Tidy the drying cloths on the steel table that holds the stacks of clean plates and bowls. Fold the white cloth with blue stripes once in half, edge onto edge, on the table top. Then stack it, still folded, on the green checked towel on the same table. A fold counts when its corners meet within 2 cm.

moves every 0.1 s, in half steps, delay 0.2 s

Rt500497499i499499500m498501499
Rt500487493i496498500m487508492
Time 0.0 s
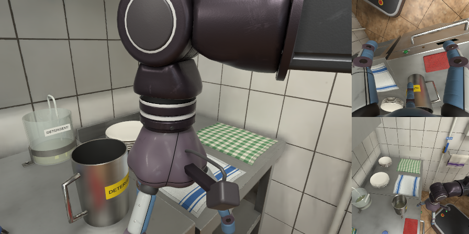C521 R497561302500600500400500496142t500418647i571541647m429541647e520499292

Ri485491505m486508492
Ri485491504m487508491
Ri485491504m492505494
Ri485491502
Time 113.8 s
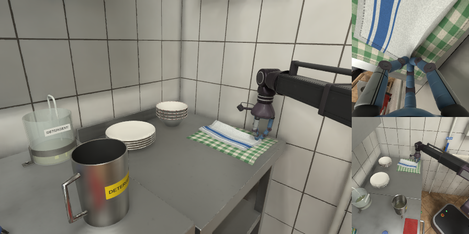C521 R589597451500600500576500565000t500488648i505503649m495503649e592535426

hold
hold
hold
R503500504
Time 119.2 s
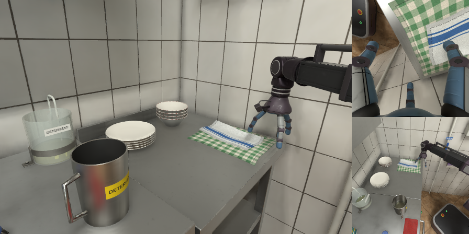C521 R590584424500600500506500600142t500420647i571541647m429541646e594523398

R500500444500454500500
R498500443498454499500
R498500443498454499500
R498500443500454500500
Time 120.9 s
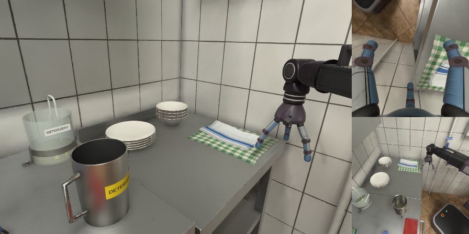C521 R590584405500600500454500589142t500418647i571541647m429541647e595523380

done
